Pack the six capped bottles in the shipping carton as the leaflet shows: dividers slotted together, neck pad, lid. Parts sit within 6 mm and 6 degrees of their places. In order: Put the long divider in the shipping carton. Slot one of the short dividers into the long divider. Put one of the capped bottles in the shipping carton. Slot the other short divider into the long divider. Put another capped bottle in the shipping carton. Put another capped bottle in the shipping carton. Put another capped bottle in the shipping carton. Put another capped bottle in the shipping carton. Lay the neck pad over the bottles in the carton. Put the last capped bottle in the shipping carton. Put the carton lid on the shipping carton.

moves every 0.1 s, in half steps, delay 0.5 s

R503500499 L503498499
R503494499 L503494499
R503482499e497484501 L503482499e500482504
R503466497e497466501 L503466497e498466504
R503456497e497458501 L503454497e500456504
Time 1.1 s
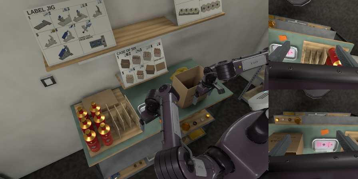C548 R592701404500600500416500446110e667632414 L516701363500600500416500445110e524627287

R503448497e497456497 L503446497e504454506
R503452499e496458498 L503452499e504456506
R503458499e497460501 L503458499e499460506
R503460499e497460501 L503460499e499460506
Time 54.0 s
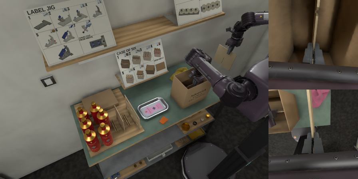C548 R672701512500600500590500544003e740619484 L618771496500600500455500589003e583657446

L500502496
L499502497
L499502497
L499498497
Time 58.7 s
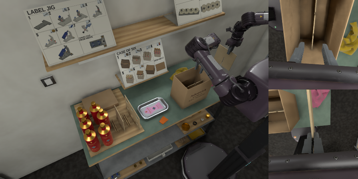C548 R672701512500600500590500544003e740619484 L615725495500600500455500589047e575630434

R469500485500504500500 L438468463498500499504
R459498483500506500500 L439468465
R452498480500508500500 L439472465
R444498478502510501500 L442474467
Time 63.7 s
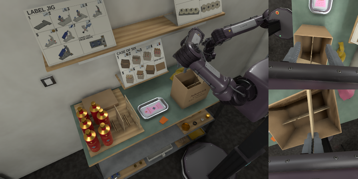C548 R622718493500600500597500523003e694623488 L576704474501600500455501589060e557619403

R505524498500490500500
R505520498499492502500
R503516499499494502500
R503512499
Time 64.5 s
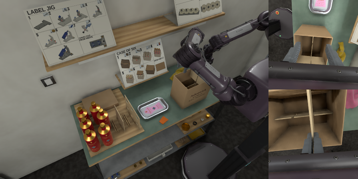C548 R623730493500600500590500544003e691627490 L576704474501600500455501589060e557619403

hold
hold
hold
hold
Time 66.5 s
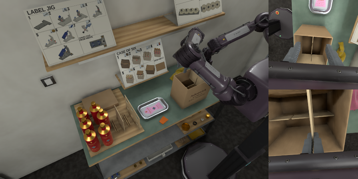C548 R623737494501600500589499545003e689630491 L576704474500600500455501589060e557619403

R503508497
R503508499
R503508499
R503508499
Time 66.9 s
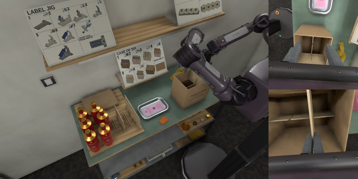C548 R623740493501600500589499545003e688632491 L576704474501600500455501589060e557619403

R504510500
R505510498
R503510497
R503510499
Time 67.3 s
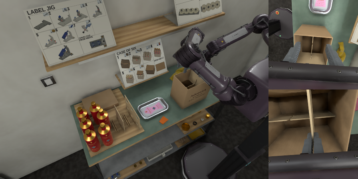C548 R623742493501600500589499545003e688633492 L576704474500600500455501589060e557619403

R503510499
R503510499
R503510499
R503508497
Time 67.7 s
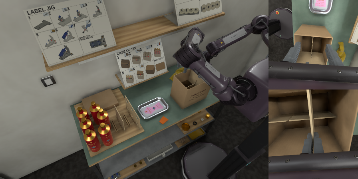C548 R624744493501600500589499545003e687634492 L576704474501600500455501589060e557619403

R503508497
R503510497
R503510499
R503510499
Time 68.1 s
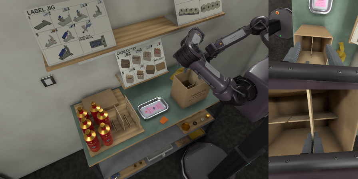C548 R624747493501600500589499545003e687636492 L576704474501600500455501589060e557619403

R503510499
R503510499
R503508499
R503508497
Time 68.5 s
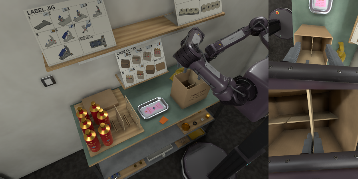C548 R624750493501600500589499545003e686638493 L576704474500600500455501589060e557619403

R503510497
R503510499
R504510500
R505510498
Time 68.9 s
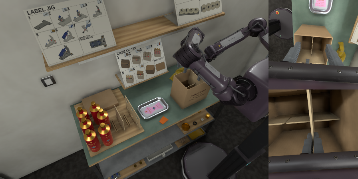C548 R623752493501600500589499545003e685639493 L576704474501600500455501589060e557619403

R503508499
R503508499
R503510499
R503510499
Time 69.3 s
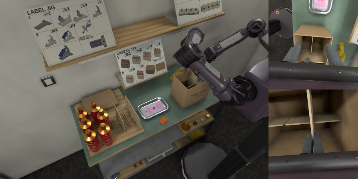C548 R623754493501600500589499545003e685641493 L576704474500600500455501589060e557619403

R503508499e500516504
R503510499
R504510500e500520504
R504508500
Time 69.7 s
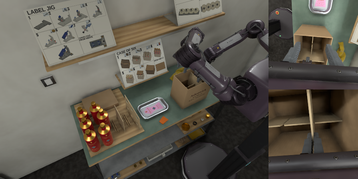C548 R624757493501600500589499545003e684642493 L576704474501600500455501589060e557619403

R503510499
R503510499
R503510497
R503510497
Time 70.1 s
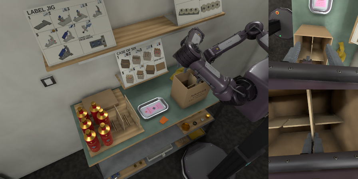C548 R624759493501600500589499545003e684646494 L576704474501600500455501589060e557619403

R503510499
R503508499
R503508499
R503510499
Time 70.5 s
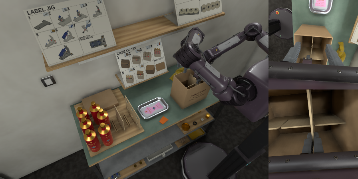C548 R624762493501600500589499545003e684647494 L576704474501600500455501589060e557619403

R503510499
R503508497
R503508497
R503510499
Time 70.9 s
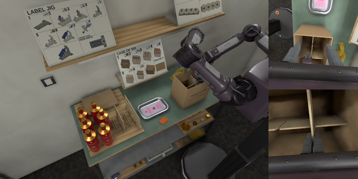C548 R624764493501600500589499545003e683649495 L576704474501600500455501589060e557619403

R503510499e502522505
R503510499
R504510500
R504508500
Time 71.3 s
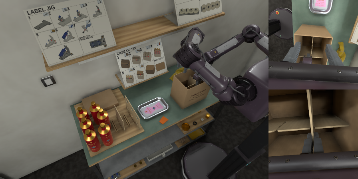C548 R624766493501600500589499545003e683651495 L576704474501600500455501589060e557619403

R503508497
R503510497
R503510499
R502506501
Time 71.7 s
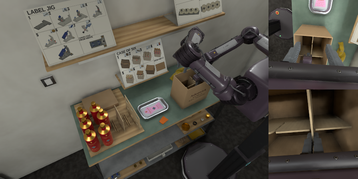C548 R624769493501600500589499545003e683654495 L576704474500600500455501589060e557618403

R503504499
R503498499
hold
hold
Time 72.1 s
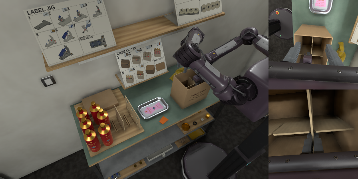C548 R624772493501600500589499545003e682656495 L576704474500600500455501589060e557619403

hold
hold
hold
hold
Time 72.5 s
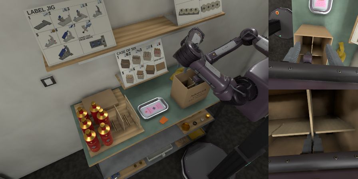C548 R624772493501600500589499545003e682656495 L576704474500600500455500589060e557619403

hold
hold
hold
hold
R503498499500500500517
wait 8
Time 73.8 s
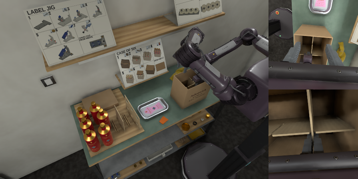C548 R624772493501600500589499545003e682656495 L576704474501600500455501589060e557619403

R503494497
R503488497502500501504
R504482500
R504478500
R503472499
R503464499499500502500
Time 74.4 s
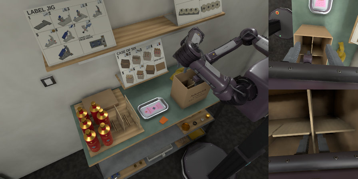C548 R624772493501600500589499545020e682656495 L576704474501600500455501589060e557619403

R503458499
R503450499
R503440499
R502430501
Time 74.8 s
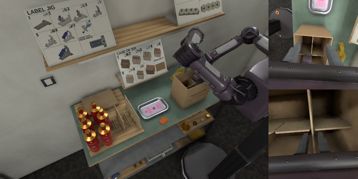C548 R624768493501600501589499545024e683654495 L576704474501600500455501589060e557619403

R502424501500500500503
R504420506e515454491
R504420510
R503426514
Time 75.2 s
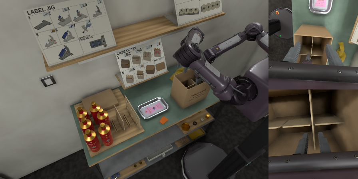C548 R624758493500600501589500545024e686648496 L576704474501600500455501589060e557619403

R502434516500500500496
R500448515
R501460513
R502474510
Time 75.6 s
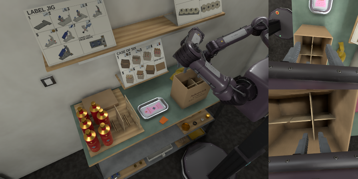C548 R624741495500600501589500545024e690638495 L576704474501600500455501589060e557619403

R501484507
R504492502
hold
hold
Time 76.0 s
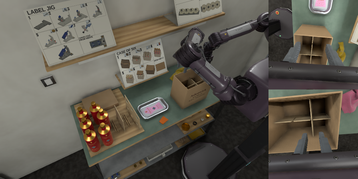C548 R623727498499600501589500545025e694631493 L576704474500600500455501589060e557619403

hold
B500501500
B500505500
B500510500
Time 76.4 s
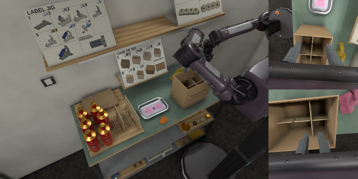C548 R623724500500600501589500545022e694629492 L576704474500600500455501589060e557619403

B500515500
B500520500
B500525501
B500530501
B500534500
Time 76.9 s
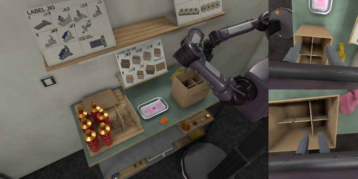C548 R623724500499600501589500545022e693629492 L576704474500600499455501589060e557619403

R499498497 B499538500
B499542501
B500545501
B500549500
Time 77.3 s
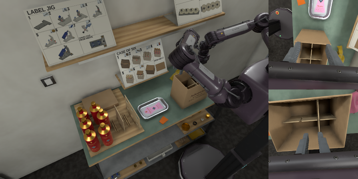C548 R612725494499600501589500546022e682629487 L565704469500600500454501589060e546619397

B500552500
B500554501
B500556501
B500559501
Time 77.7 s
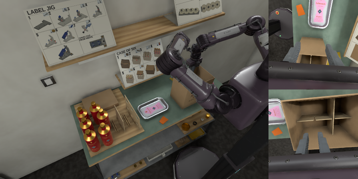C548 R595724486499600501589500546022e666629478 L548704460500600500454501589060e529619389

B500560500
B499560501
B499560501
B500561501
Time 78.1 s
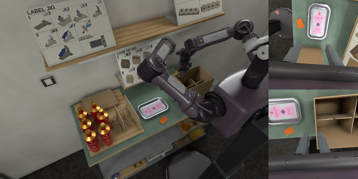C548 R576724476500600501589500546022e650629470 L529704451500600500454501589060e513619381

B500561500
B500560500
B500558501
B499556501
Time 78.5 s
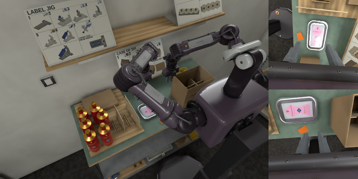C548 R552724464500600501589500546022e626629458 L505704438501600500454501589060e490619368

B499554501
B500552501
B500549500
B500545500
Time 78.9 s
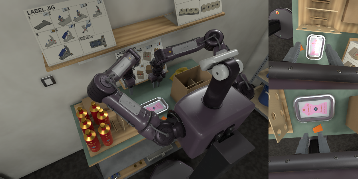C548 R527724452500600501589500546022e602629446 L481704426501600500454501589060e465619356

B500542501
B500538501
B500534500
B500530500
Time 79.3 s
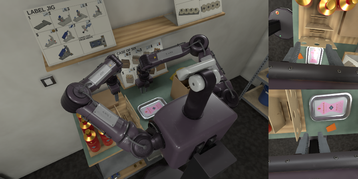C548 R504724439500600501589500546022e575629433 L457704413501600500454500589060e439619342

B499525500
B499520500
B500515500
B501510500
